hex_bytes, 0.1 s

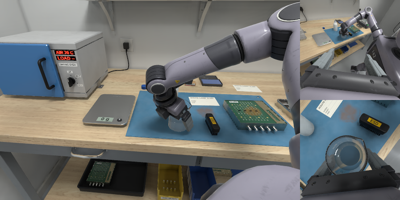R 98 349 455, 38 87 32, 66 -1 -75, 94. L -263 32 61, 69 45 56, 64 -4 -77, 94. Camera 383, 0 51 86, 100 0 0

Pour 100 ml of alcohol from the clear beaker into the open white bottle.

801803807800800800000800800800800800800000
